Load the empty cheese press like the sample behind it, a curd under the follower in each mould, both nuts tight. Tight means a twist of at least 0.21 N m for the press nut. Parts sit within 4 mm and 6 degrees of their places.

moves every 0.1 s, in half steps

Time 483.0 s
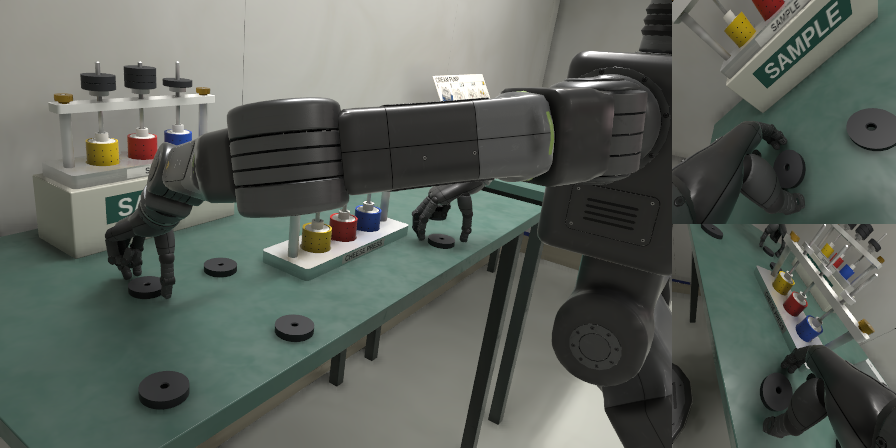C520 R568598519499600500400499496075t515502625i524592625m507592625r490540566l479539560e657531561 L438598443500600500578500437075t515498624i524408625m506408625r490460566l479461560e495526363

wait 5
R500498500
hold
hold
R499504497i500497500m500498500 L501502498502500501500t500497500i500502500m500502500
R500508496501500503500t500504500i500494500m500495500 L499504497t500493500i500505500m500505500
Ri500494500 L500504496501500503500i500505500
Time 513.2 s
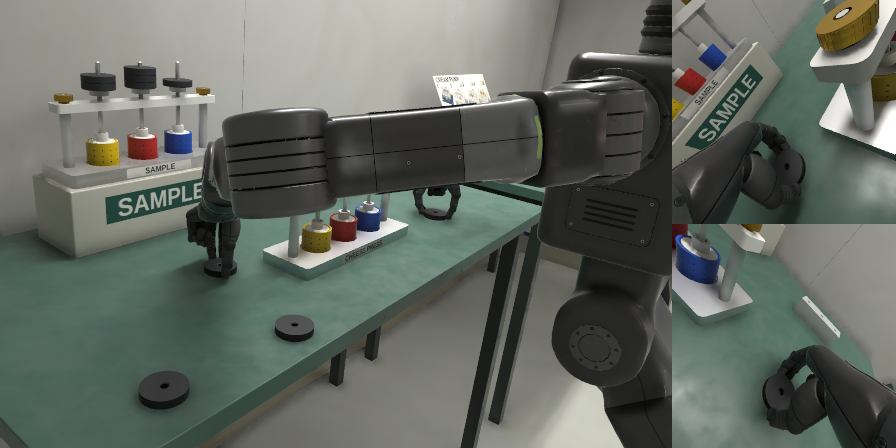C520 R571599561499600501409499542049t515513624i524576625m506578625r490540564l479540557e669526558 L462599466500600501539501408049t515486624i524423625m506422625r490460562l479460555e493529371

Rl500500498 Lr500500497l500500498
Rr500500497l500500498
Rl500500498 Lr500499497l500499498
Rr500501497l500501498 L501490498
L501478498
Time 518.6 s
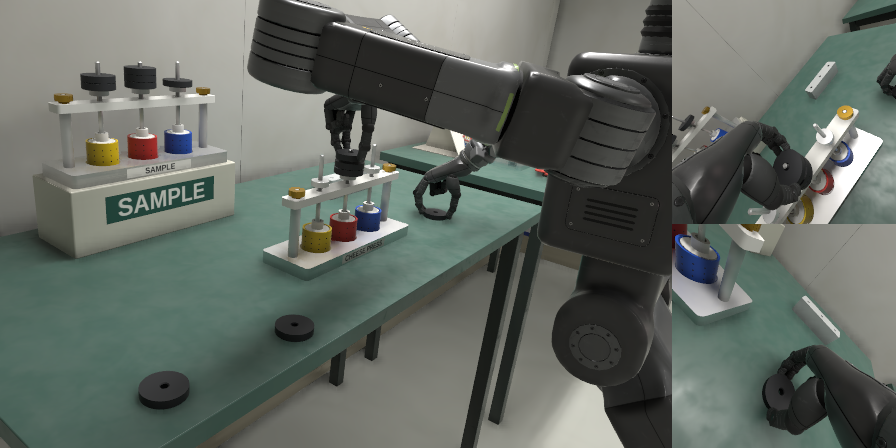C520 R572599562499600501409499542049t515513624i524576625m507578625r490542556l478542551e669526558 L515554503500600501552501414049t515486624i524423625m506422625r490458556l478458551e492505410

L501508498
hold
L500500496
Rt503522496m499490497r499501499
hold
Lt502483497i498509499m501509498
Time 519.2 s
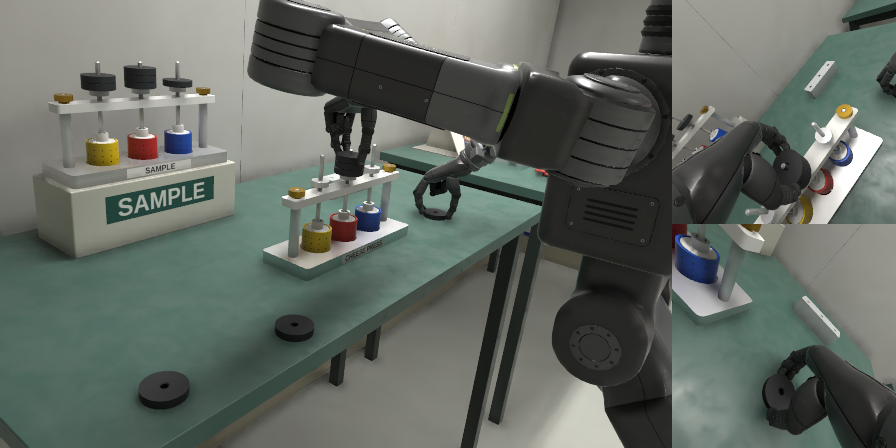C520 R572599562499600501409499542048t516513624i524576625m506577625r490543556l478542551e669526558 L515555503500600501552501414049t515486624i524423625m506422625r490458556l478458551e492505410

Lt501494500i499503500m500503500
Lt500501500i500499500m500499500
Lt500501500
Rt501522497 Lt500501500i500498500m500498500
L499500497t500502500i500498500m500498500
Lt500505500i500494500m500495500r500500501l500500501
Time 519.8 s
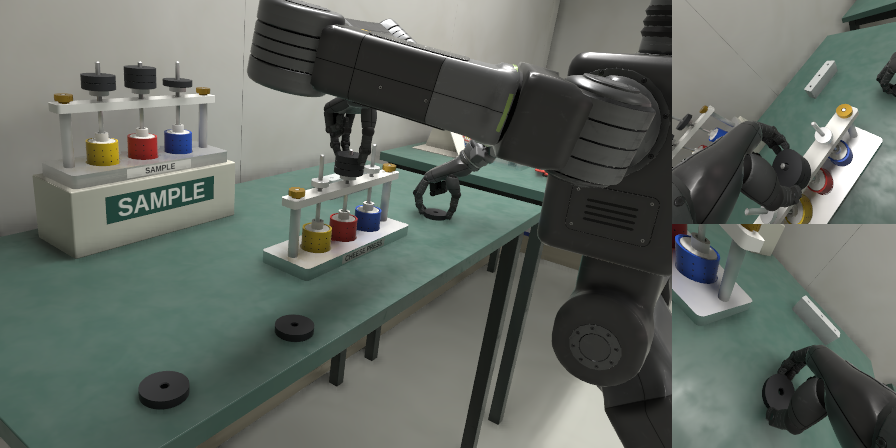C520 R572599562499600501409499542048t516513624i524576625m506577625r489543556l478542551e669526558 L515555503500600501552501414055t515489624i524420625m506419625r490458556l478458551e492506410

Lt500510500i500489500m500490500r500500503l501502503
Li500490500m500490500r500501503l501503504
Lr500502506l501502505
Ll500501504
Li500499500r500501504l500500503
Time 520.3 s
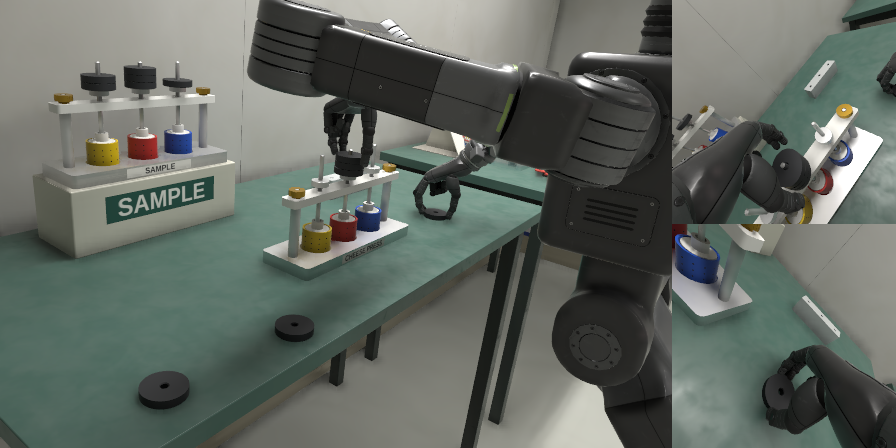C520 R572599562499600501409499542048t516513624i524576625m506577625r489543556l478542551e669526558 L515555503500600501552501414075t515498624i524409625m506408625r490460563l479461557e492506410

Rt500522496 Lr500500502
Lr500500502l500500502
Lr500500502
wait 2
L499488497
L500478496
L499462494
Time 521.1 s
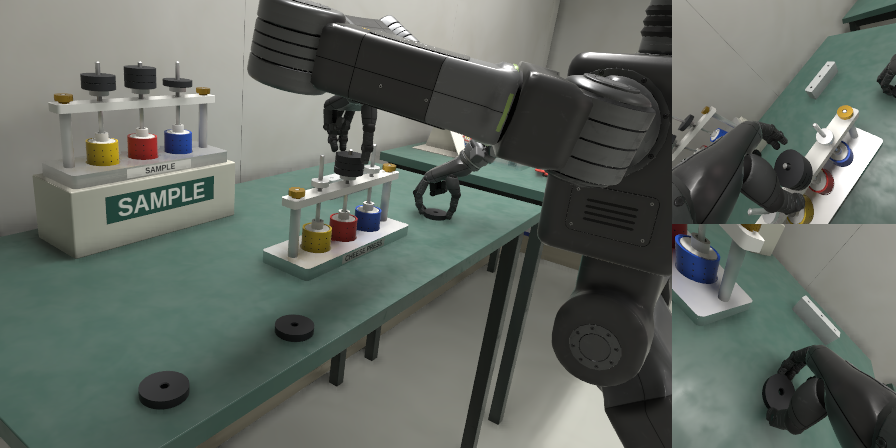C520 R572599561499600501409499542048t516513624i524576625m506577625r489543556l478542551e669526558 L515553503500600501552501414075t515498624i524408625m506408625r490460566l479461560e492505410

L496450488
R501498498500500500500 L487444468500502500500e499470464
L479450444500504500500
L471468424500504500500
L466492413500504500500
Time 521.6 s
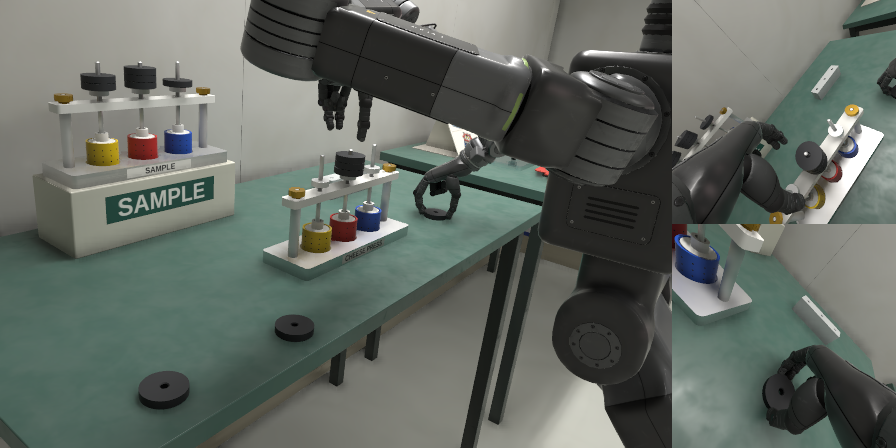C520 R572599562499600501409499542048t515513624i524576625m506577625r489543556l478542551e668525558 L512542495500600501550501414075t515498624i524408625m506408625r490460566l479461560e492500398

R499498497 L464502412500504500500
L464504412500504500500e506514399
L464504412500504500500
L462506411498506499500
L462506408498506499500
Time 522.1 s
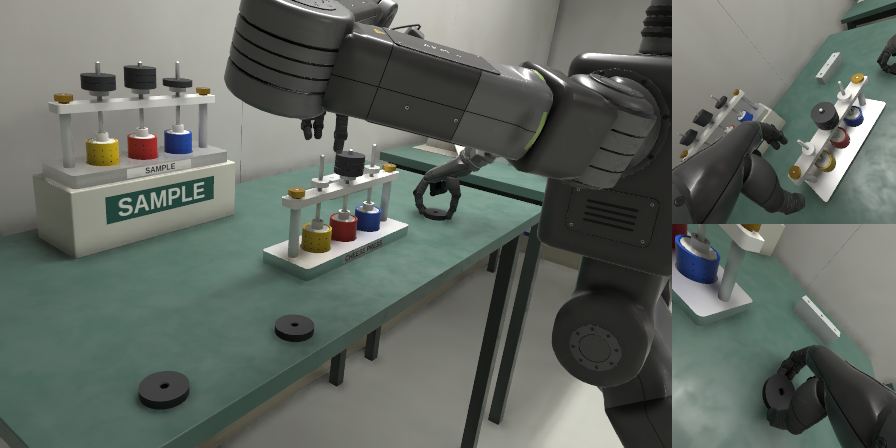C520 R572599561499600501409499542048t515513624i524576625m506577625r489543556l478542551e669526558 L501543470500600501546501411075t515498624i524408625m506408625r490460566l479461560e494505372

L463510407
L470520409500504500500
L479534415500506500500
L486548422500506500500
L493558429498504499500
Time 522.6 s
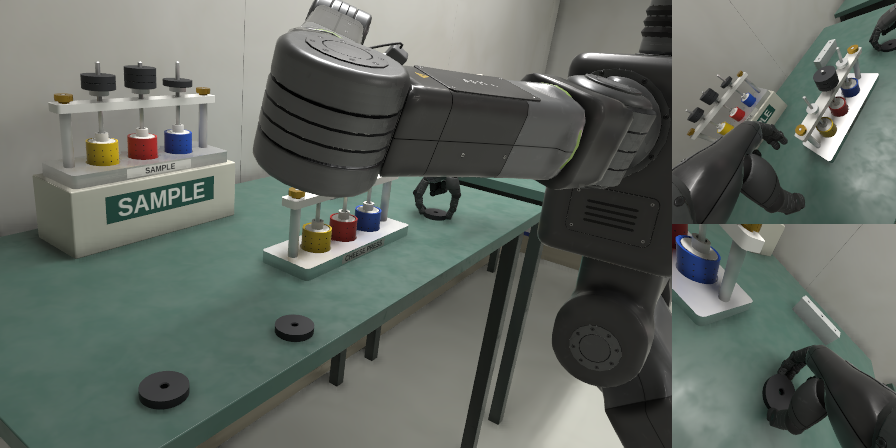C520 R572599561499600501409499542048t515513624i524576625m506577625r489543556l478542551e669526558 L494549450500600502543502410075t515498624i524408625m506408625r490460566l479461560e504514347

L500568433498504499500
L506574439499504502500
L508574443499504502500
L508576443500504500500
L506576447500504500500
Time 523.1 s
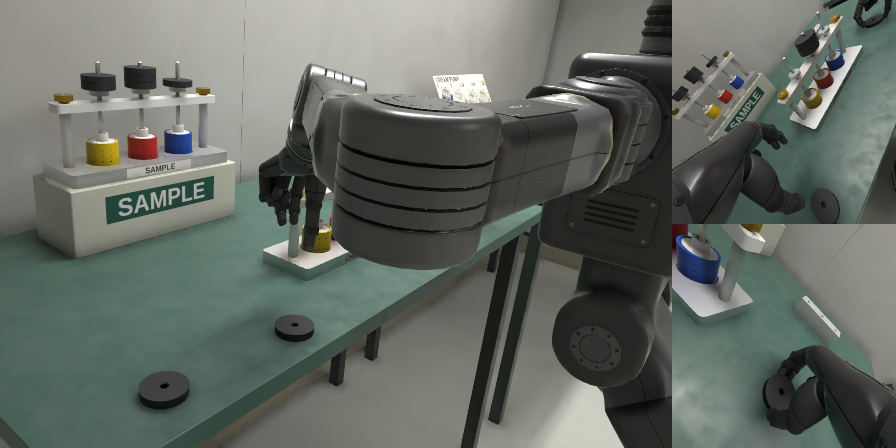C520 R572599561499600501409499542048t515513624i524576625m506577625r489543556l478542551e669526558 L495570432499600501539501408075t515498624i524408625m506408625r490460566l479461560e518519331

L505576451500504500500
L505572463500504500500
L504568472500504500500
L505562482
L503556488
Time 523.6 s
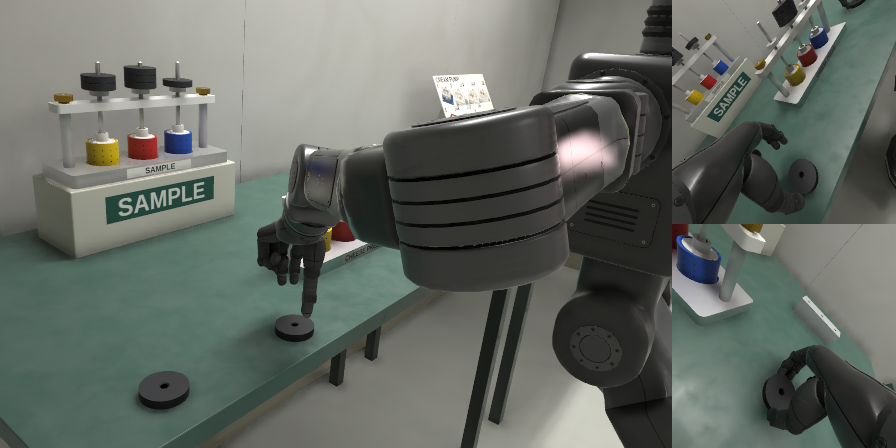C520 R572599561499600501409499542048t515513624i524576625m506577625r489543556l478542551e669526558 L497589422499600501536501407075t515498624i524408625m506408625r490460566l479461560e525520326

L502546494
L500534500
L499524502
L500516500
L500508500
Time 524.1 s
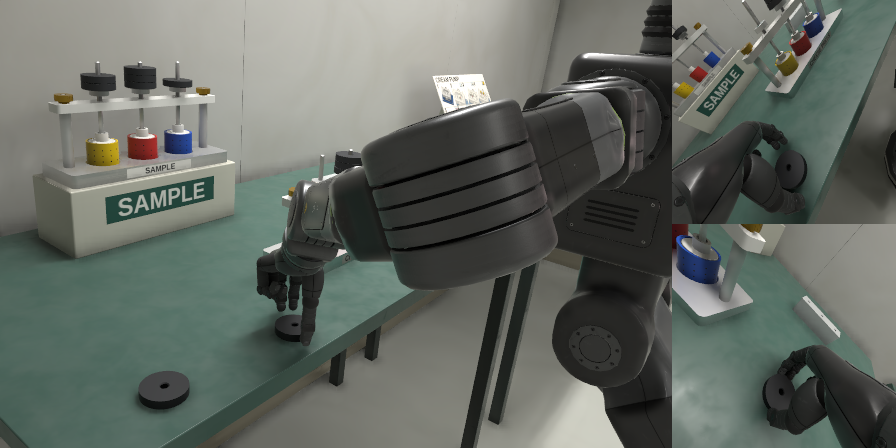C520 R572599561499600501409499542048t515513624i524576625m506577625r489543556l478542551e669526558 L497597421500600501536501407075t515498624i524408625m506408625r490460566l479461560e522520328

hold
hold
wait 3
L498498503
hold
hold
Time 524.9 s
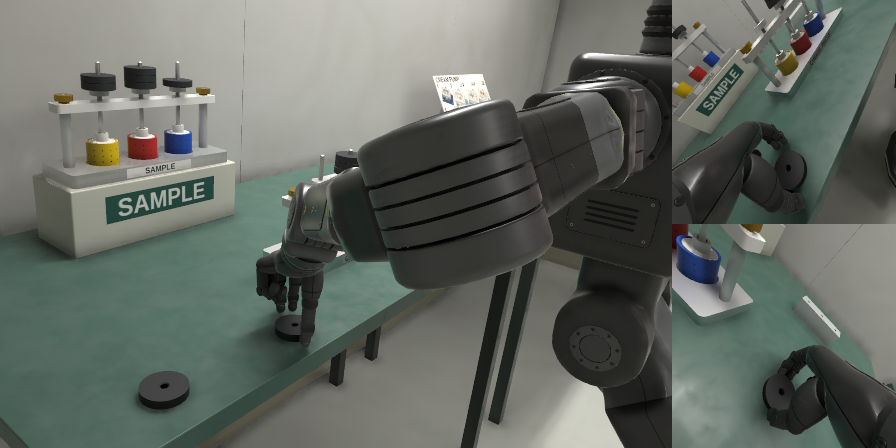C520 R572599561499600501409499542048t515513624i524576625m506577625r489543556l478542551e669526558 L497598422499600501536501407075t515498624i524408625m506408625r490460566l479461560e522520328

hold
R500488500
R500476500
R500458500
R498442496
R492422495
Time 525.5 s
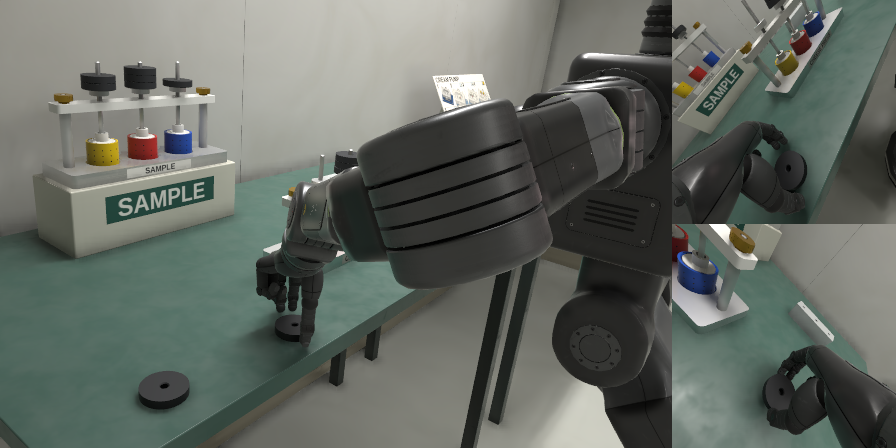C520 R572593561499600501409499542048t515513624i524576625m506577625r489543556l478542551e670524558 L497598422499600501536501407075t515498624i524408625m506408625r490460566l479461560e522520328

R483412489
R478406486 L500500500
R477404480
R477404480
R475406479e472472510
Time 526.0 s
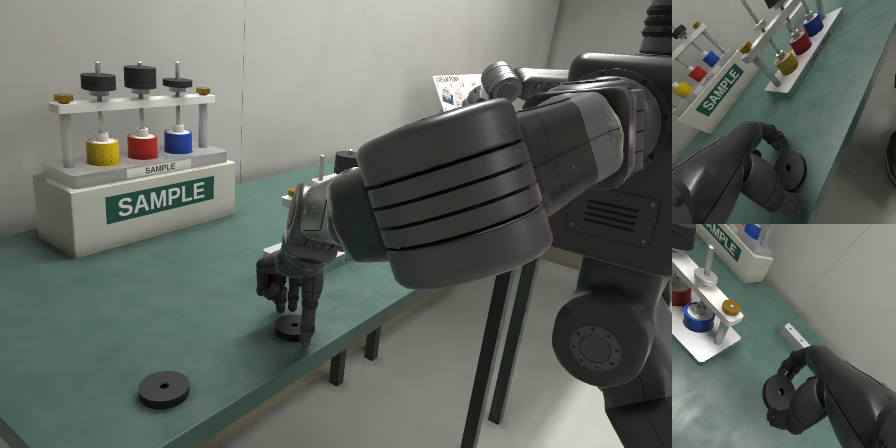C520 R567568557499600501409499542048t515513624i524576625m506577625r489543556l478542551e667519559 L497598422499600501536501407075t515498624i524408625m506408625r490460566l479461560e522520328

R470408473e464468512
R464414467e451468513
R453430455e434472514 Le501506498
R441448448e419474514
R432466439e407476511
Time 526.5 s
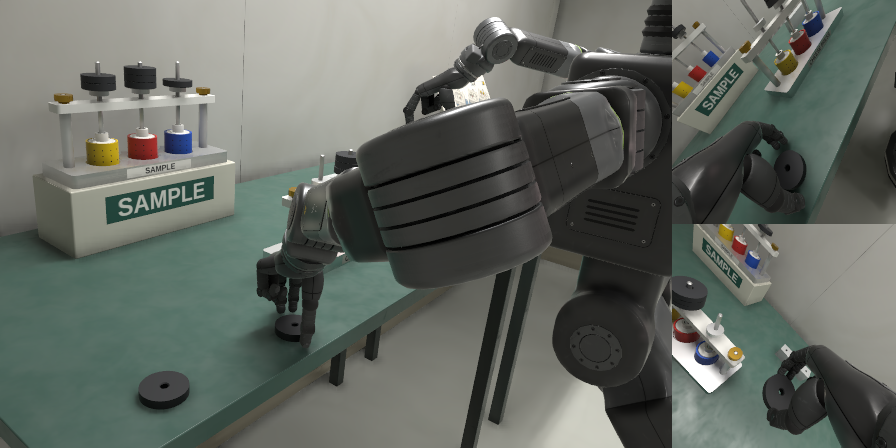C520 R556548547499600501409499542048t515513624i524576625m506577625r489543556l478542551e652512562 L497598422499600501536501407075t515498624i524408625m506408625r490460566l479461560e522520328

R428478434e401476505
R429486433e400480500
R431488434e403480492 Le500504500
R436488437e409480486
R444492443
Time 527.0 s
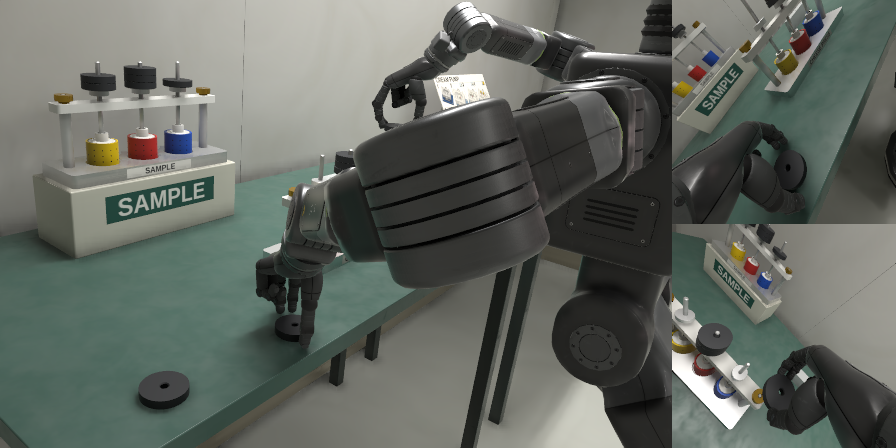C520 R537545529500600501409499542048t515513624i524576625m506577625r489543556l478542551e626506561 L497599422500600501536501407075t515498624i524408625m506408625r490460566l479461560e522521328

R450492449
R456502457
R469514470499500502500
R482520484
R494518494
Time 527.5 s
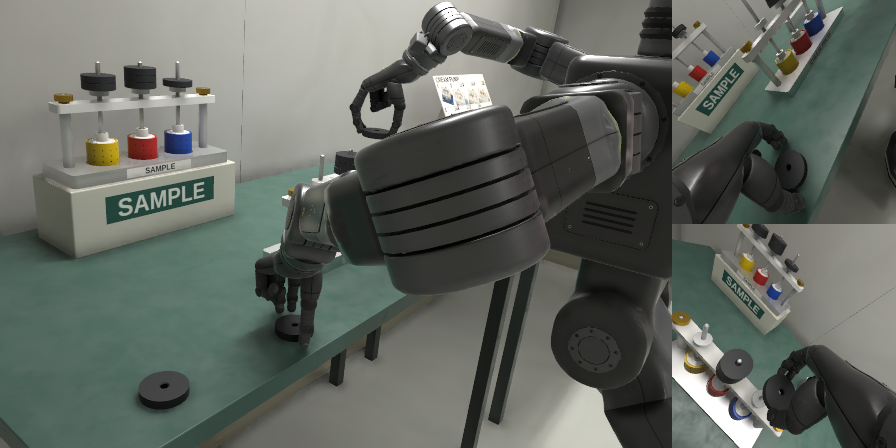C520 R527546519499600501409499542048t515513624i524576625m506577625r489543556l478542551e612506557 L496598422500600501536501407075t515498624i524408625m506408625r490460566l479461560e522521328

R501514498i497489498m501490497
hold
hold
hold
hold
R501498503
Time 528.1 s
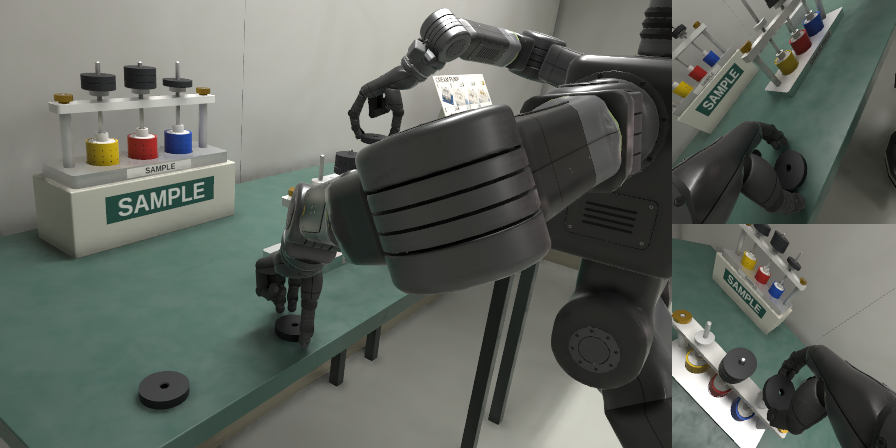C520 R527549519499600501409499542048t515513624i523576625m507577625r489543556l478542551e612507557 L497598422500600501536501407075t515498624i524408625m506408625r490460566l479461560e522521328

R502498504
hold
hold
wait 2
R503500499
R504504500
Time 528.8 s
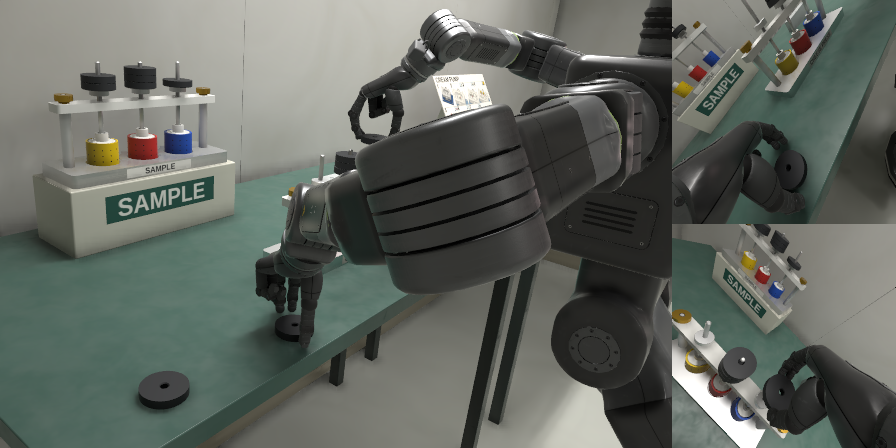C520 R527549519499600501409499542048t515513624i523576625m507577625r489543556l478542551e612507558 L497598422500600501536501407075t515498624i524408625m506408625r490460566l479461560e522521328

R504508500
R503510502
R502510501
R502510501
R502508501
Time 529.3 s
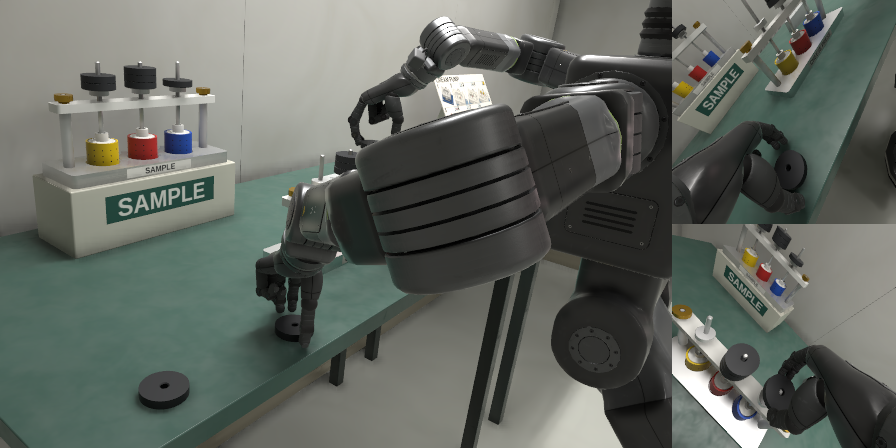C520 R527552519499600501409499542048t515513624i523576625m507577625r489543556l478542551e612509558 L497598422500600501536501407075t515498624i524408625m506408625r490460566l479461560e522521328

R503508502
R503508502
R504508500
R503510499
R503510499
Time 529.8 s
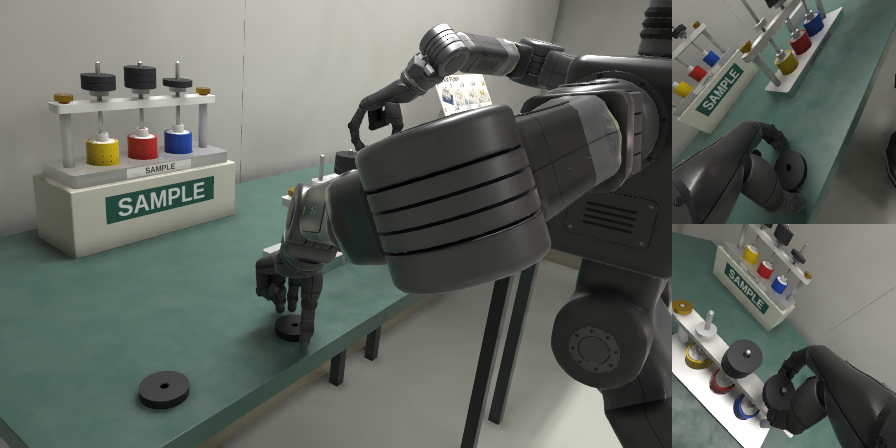C520 R527555519499600501409499542048t515513624i523576625m507577625r489543556l478542551e612510558 L497598422500600501536501407075t515498624i524408625m506408625r490460566l479461560e522521328

R502510501
R502508501
R503508502i500489499m500491498
R502508501
R502508501
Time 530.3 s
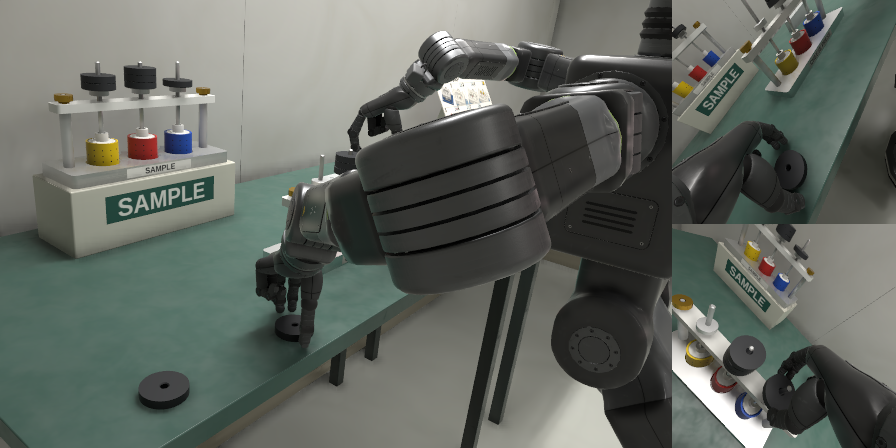C520 R527558519499600501409499542048t515514624i524576626m507578625r489543556l478542551e612512558 L497598422500600501536501407075t515498624i524408625m506408625r490460566l479461560e522521328

R503508499
R503508499
R502508501
R502508501
R502506501
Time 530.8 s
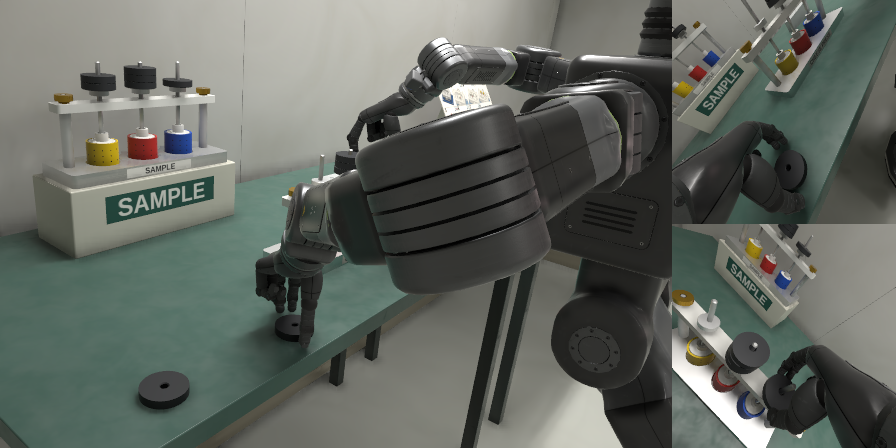C520 R527561519499600501409499542048t515514624i524576626m507578625r489543556l478542551e612514558 L497598422500600501536501407075t515498624i524408625m506408625r490460566l479461560e522521328

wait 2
R502502501t501511499i499494499m500495499
Rt501500500i500499500m500499500
Rt500499500i500501500m500501500
Rt500499500i500502500m500502500
Rt500499500i500503500m500502500
Rt500498500i500503500m500503500
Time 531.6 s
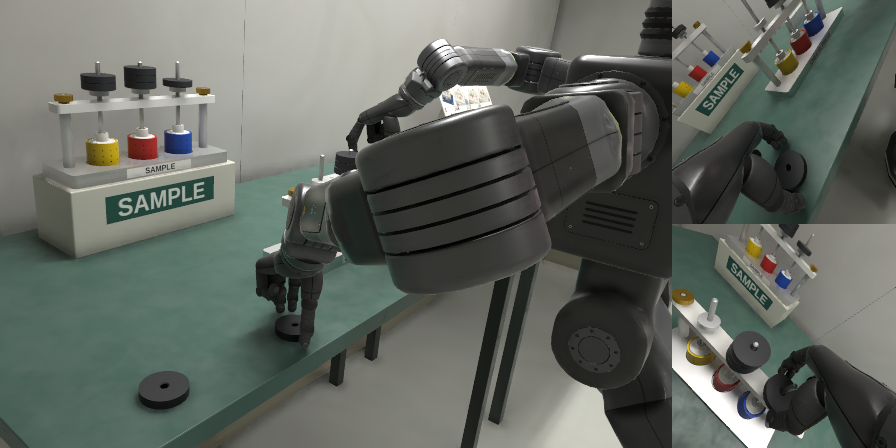C520 R527562518499600501409499542053t515511624i524578626m507580625r489543556l478542551e612514558 L497598422500600501536501407075t515498624i524408625m506408625r490460566l479461560e522521328

Rt500493500i500510500m500508500r500499504l501498502
Rt500490500i500513499m500512500l500499503
Rt500493500m500509500r500498507l501498505
Rl500499503
Rm499501500r500501503
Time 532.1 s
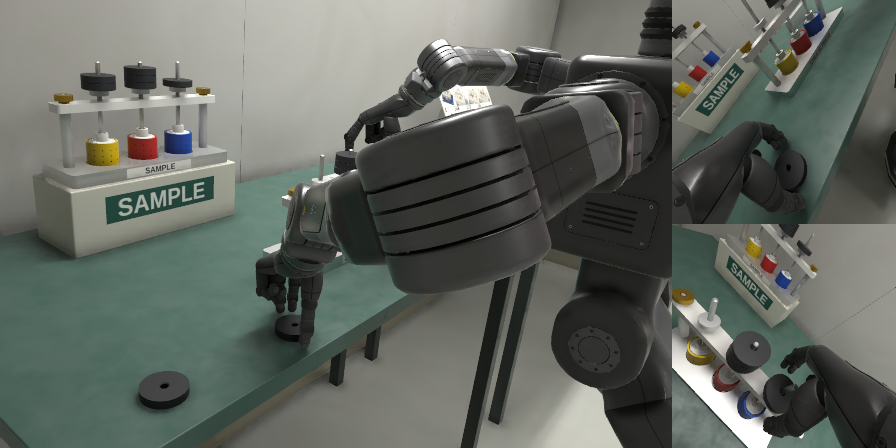C520 R527562518499600501409499542075t515502624i524592625m507592625r490541562l478540556e612514558 L497598422500600501536501407075t515498624i524408625m506408625r490460566l479461560e522521328

Rr500500502l500500502
Rr500500502
Rr500499503
Rr500500501l500500502
Rr500499501
hold
R502494501l501499501e501490498 Le494488506
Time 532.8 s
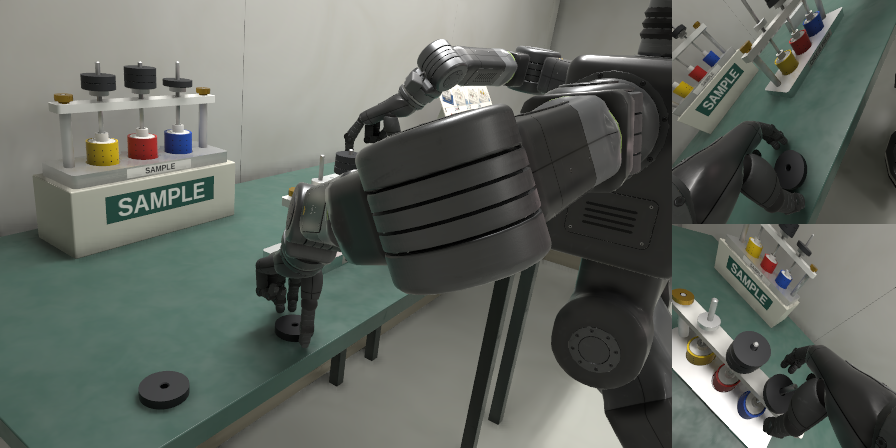C520 R527562518499600501409499542075t515502624i524592625m506592625r490540566l478540559e612514558 L497598422500600501536501407075t515498624i524408625m506408625r490460566l479461560e522521328

R501486503
R502472504
R504460505
R510440507
R521428511
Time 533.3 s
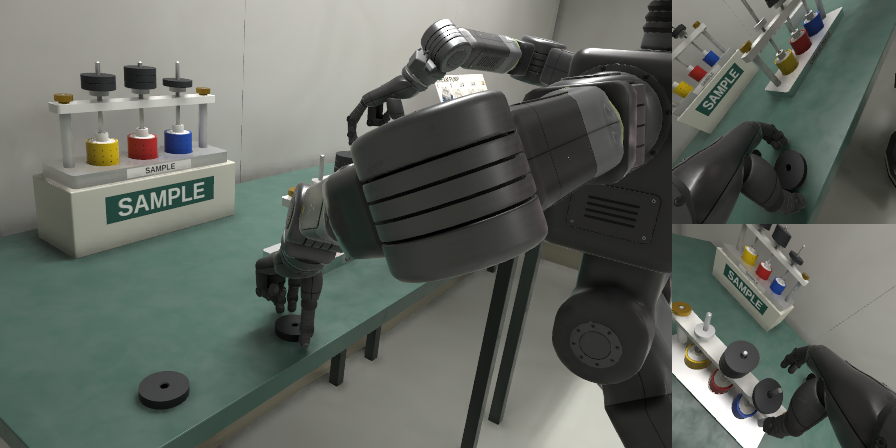C520 R528551520499600501409498542075t515502624i524592625m506592625r490540566l479539560e613509558 L497598422500600501536501407075t515498624i524408625m506408625r490460566l479461560e521519328

R540434519
R562452533e567478515
R578476541e586490518
R585492545
R586500544
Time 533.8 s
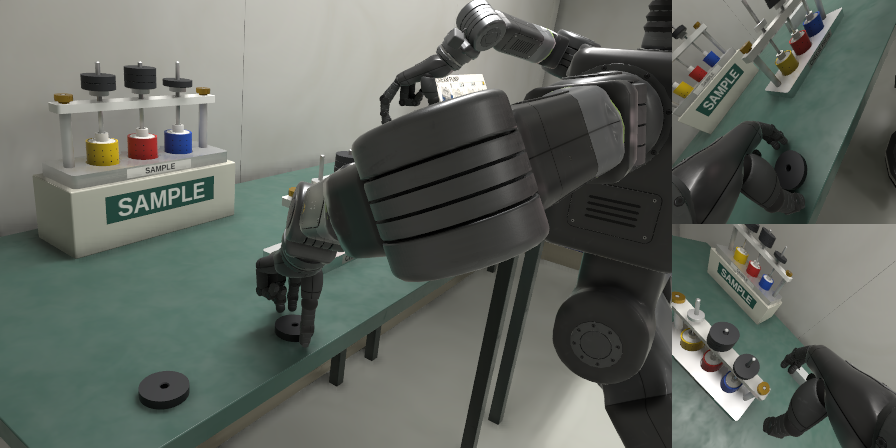C520 R544543528498600501409498542075t515502624i524592625m506592625r490540566l479539560e632506562 L497598422499600501536501407075t515498624i524408625m506408625r490460566l479461560e521519328

R584506543
R583506542
R585506541
R587508539
R585512541
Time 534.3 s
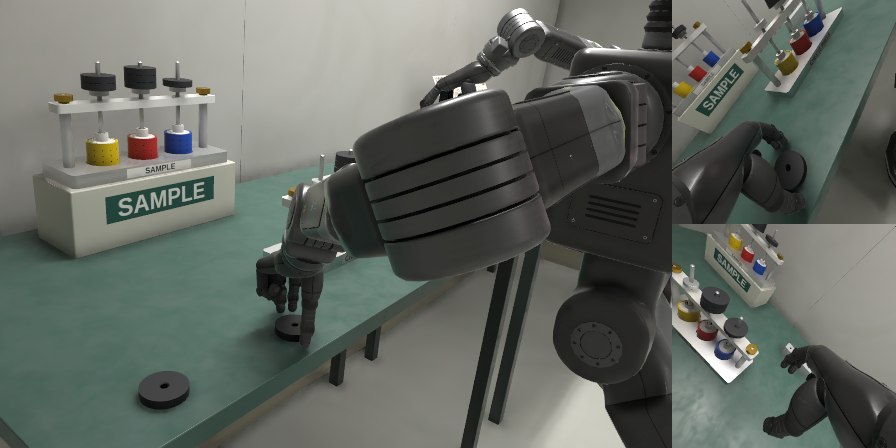C520 R568545539498600501409498542075t515502624i524592625m506592625r490540566l479539560e660511561 L497598422500600501536501407075t515498624i524408625m506408625r490460566l479461560e521519328

R583520544
R579526547
R572528544
R565528540
R554528535
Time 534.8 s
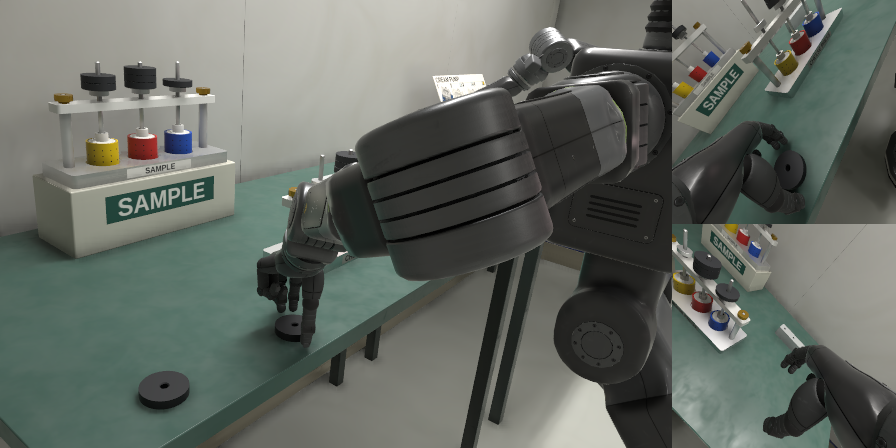C520 R588552550498600501409498542075t515502624i524592625m506592625r490540566l479539560e686516549 L497598422499600501536501407075t515498624i524408625m506408625r490460566l479461560e521519328

R548526533
R539522528
R531518522e531510475
R521514516
R514508511
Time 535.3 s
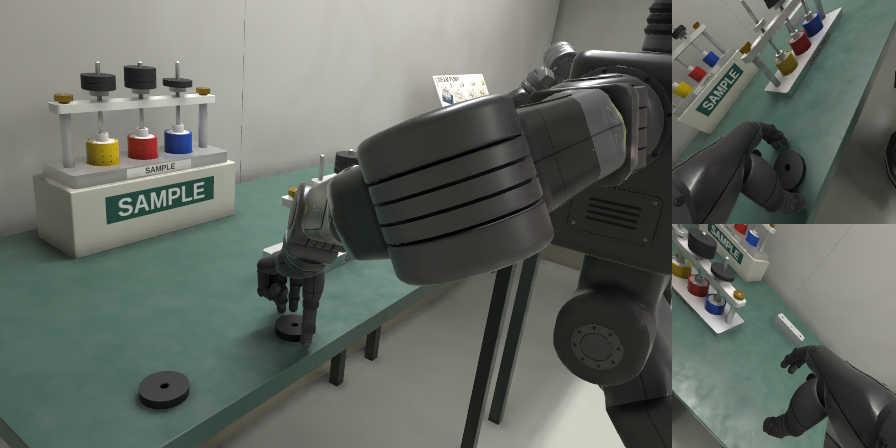C520 R597557556498600501409498542075t515502624i524592625m506592625r490540566l479539560e697519541 L497598422499600501536501407075t515498624i524408625m506408625r490460566l479461560e522520328

R507504507
hold
hold
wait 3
R496500502
R494502501
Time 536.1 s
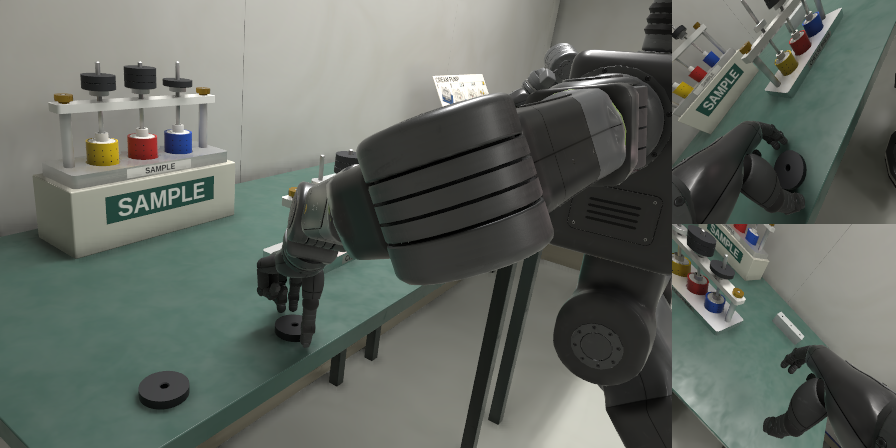C520 R597557556498600501409498542075t515502624i524592625m506592625r490540566l479539560e698519540 L497598422499600501536501407075t515498624i524408625m506408625r490460566l479461560e522520328

hold
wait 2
L498502499t500495500i500505500m500505500
L497506498
Lt500495500i500505500m500505500
Lt500495500i500505500m500505500
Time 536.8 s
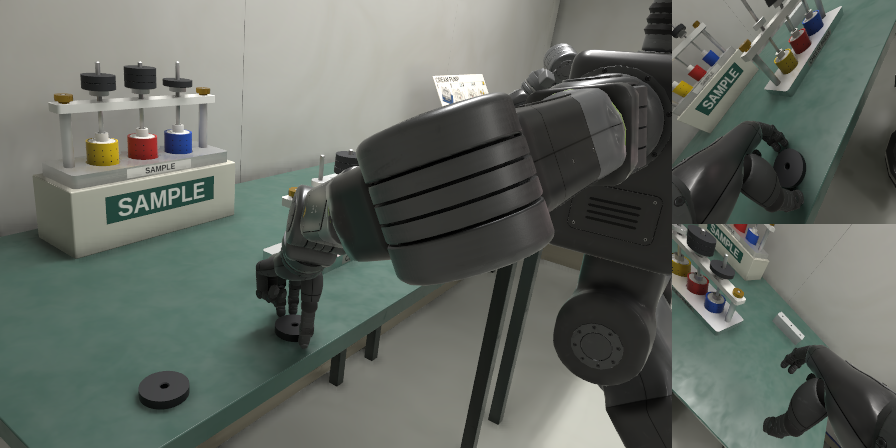C520 R597558556499600501409498542075t515502624i524592625m506592625r490540566l479539560e697519540 L497599421499600501536501407066t515494624i524413625m506413625r490460566l479461560e522520328

Lt500495500i500505500m500505500
Lt500496500i500505500m500505500
Lt500496500i500505500m500505500
Lt500496500i500505500m500505500
Lt500496500i500505500m500505500
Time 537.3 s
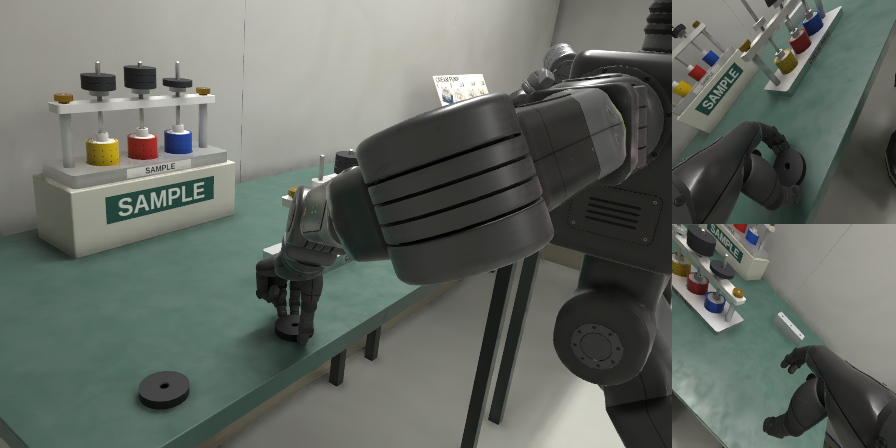C520 R597558556499600501409498542075t515502624i524592625m506592625r490540566l479539560e697519540 L497599421499600501536501407052t515488624i524421625m506420626r490460566l479461560e522520328

Lt500501500i500501500m500501500
Lt501492499i499503499m500503499r500500499l500500499
Lt501484498i499506499m500506498r500500497l500500497
Lt501478497i499509499m500509498l501500497
Lt501480497i499509499m500509498r500500497
Lt501479497i499512499m500511498r500500497l501499497
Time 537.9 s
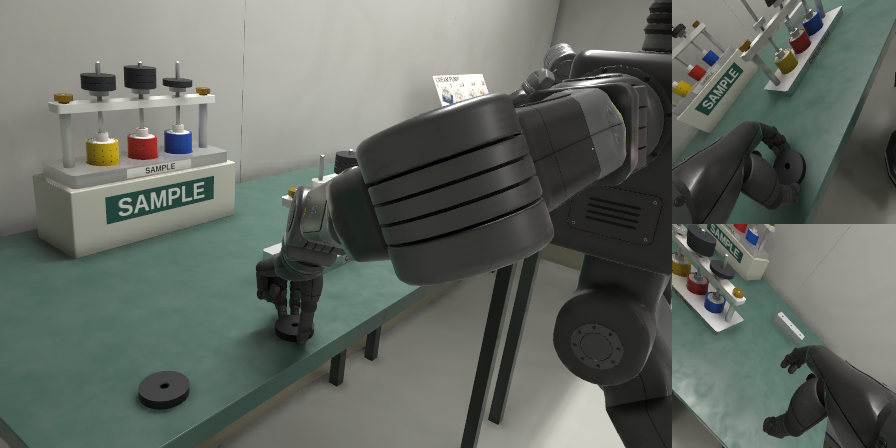C520 R597558556499600501409498542075t515502624i524592625m506592625r490540566l479539560e697519540 L497599421499600501536501407049t515485624i524422625m506422625r490460563l479461556e522520328

hold
Lr500500497
Li499511498r500499497l500500498
hold
L499492502
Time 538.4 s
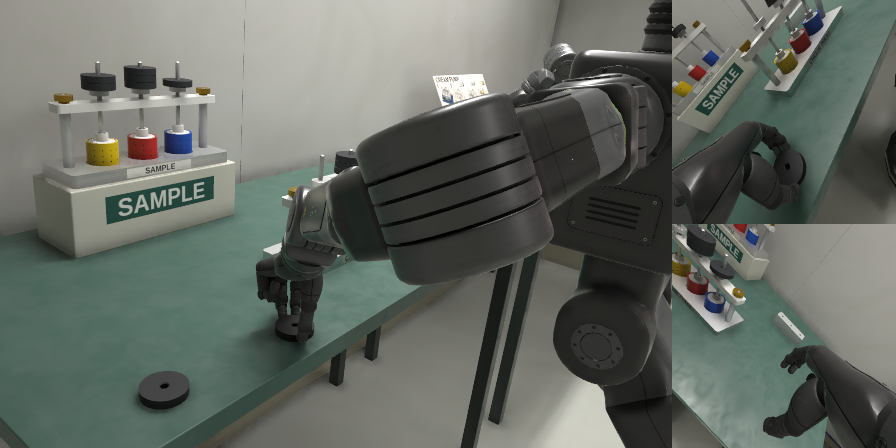C520 R597558556499600501409498542075t515502624i524592625m506592625r490540566l479539560e697519540 L497599421499600501536501407049t515486624i524423625m506422625r490459558l479460553e522520328

L499480502r500499498l500499498
L498462503
L496448509
L498432525500496500500r499499499l500499499
L500424540498494499500
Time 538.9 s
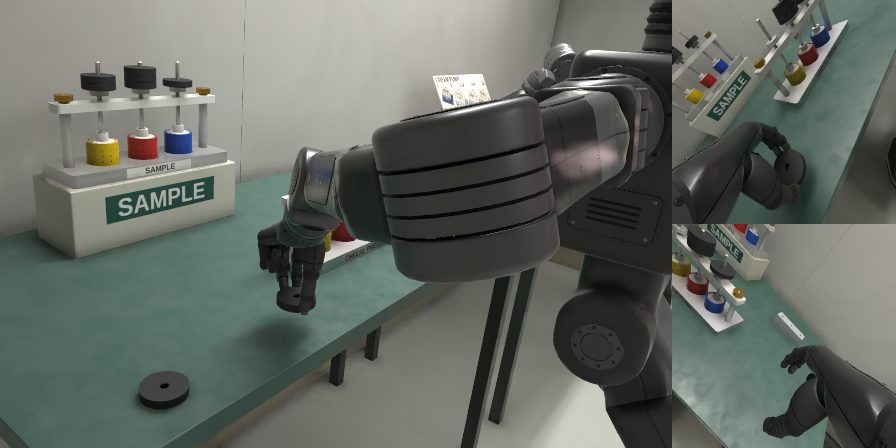C520 R597558556499600501409498542075t515502624i524592625m506592625r490540566l479539560e697519540 L497586424499600501537501407049t515486624i524423625m506422625r490458556l479459551e523519327

L500420552498492499500
L501420558500492500500
L502420559500492500500
L502422559500492500500
L500422559500492500500e448484555
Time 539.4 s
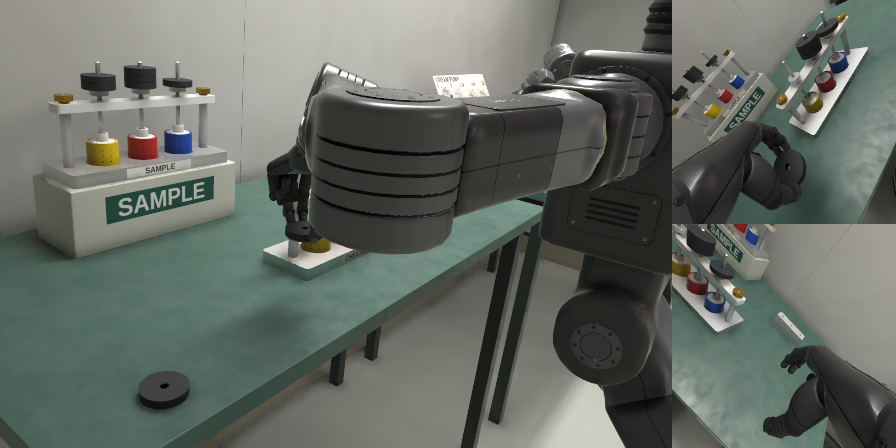C520 R597558556499600501409498542075t515502624i524592625m506592625r490540566l479539560e697519540 L497568437499600501543501410049t515486624i524423625m506422625r490458556l478458551e512519337

Re499500502 L500422562500492500500e448478562
L503426566500492500500e445474570
L504432572500492500500
L506440580500490500500
L507450585500490500500
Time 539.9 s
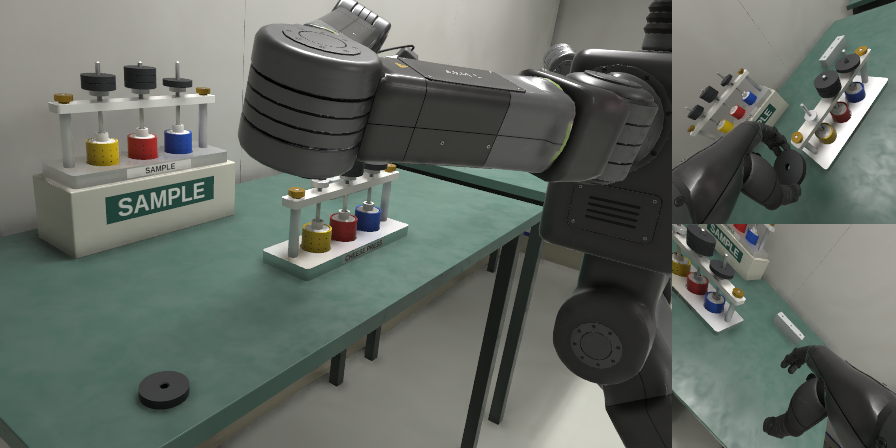C520 R597558556499600501409498542075t515502624i524592625m506592625r490540566l479539560e697519540 L499549458500600501551501414049t515486624i524423625m506422625r490458556l478458551e499512356

L509462589500492500500
L509470589500492500500
L510480585502494501500e480476594
Re499496502 L508486579502494501500e488478585
L506494568500494500500
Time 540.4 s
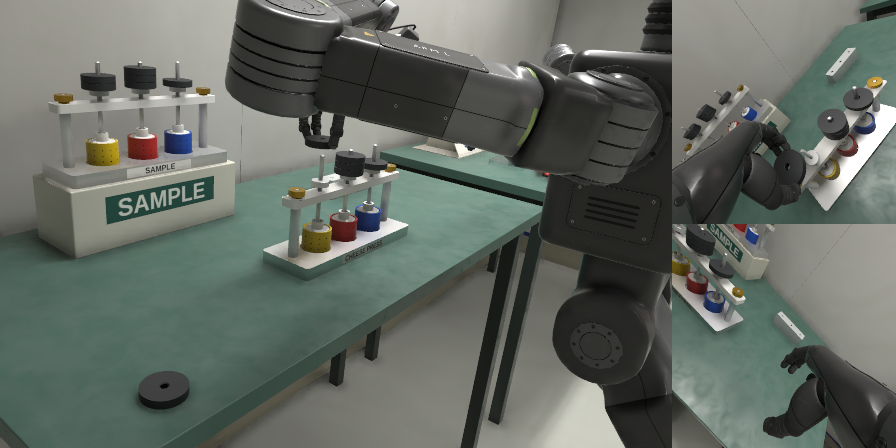C520 R597558556499600501409499542075t515502624i524592625m506592625r490540566l479539560e697519540 L501543480500600500557501418048t515486624i524423625m506422625r490458556l478458551e491506382

L505500555500494500500
L502514537
L500522522503498499500
L500522507
R499496497 L500514500
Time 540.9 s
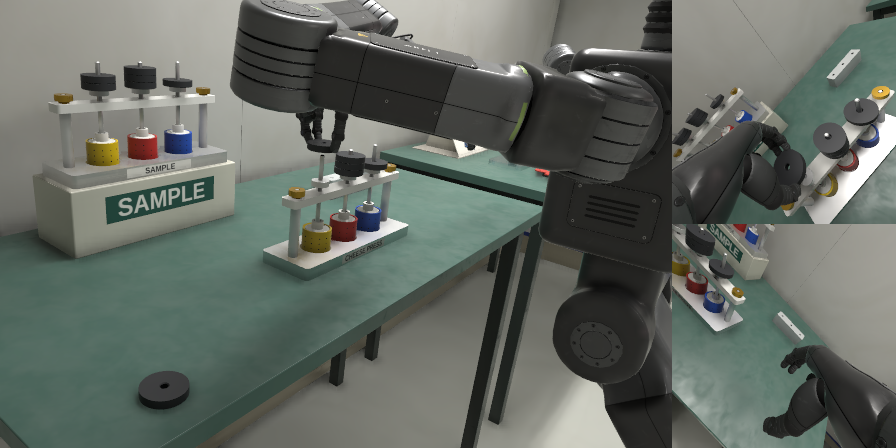C520 R597558557499600501409499542075t515502624i524592625m506592625r490540566l479539560e697519540 L502547488500600501559501419048t515486624i525423625m506422625r490458556l478458551e490507392

hold
hold
L499498497
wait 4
L499498494
hold
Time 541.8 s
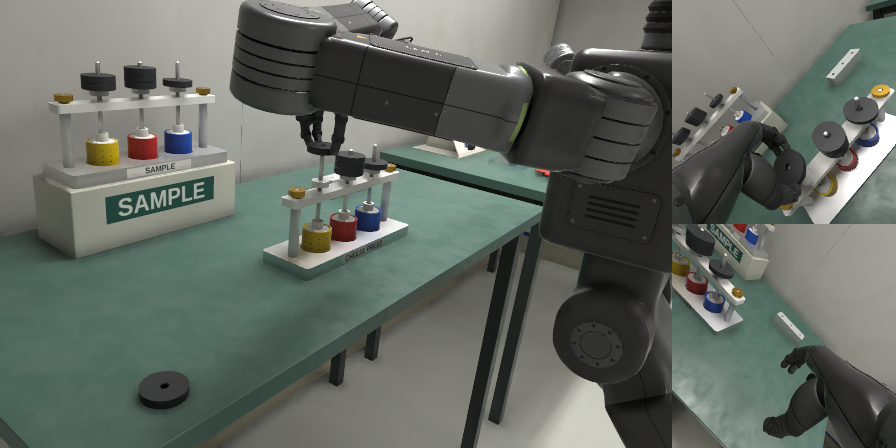C520 R597558557499600501409498542075t515502624i524592625m506592625r490540566l479539560e697519540 L502548488500600501559501419048t515486624i525423625m506422625r490458556l478458551e490508392

hold
hold
L499498497
L499502494t502478496i498510498r500499499
L499508494
L499510497
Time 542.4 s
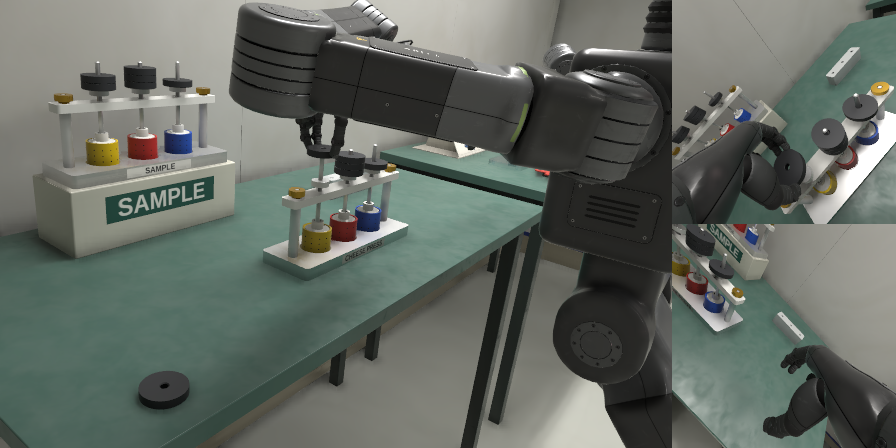C520 R597558557499600501409498542075t515502624i524592625m506592625r490540566l479539560e697519540 L502549487500600501559501419048t515486624i524423625m506422625r490457556l478458550e490508391

L499510497
L501510498
L498510499
L498508499
L497508498
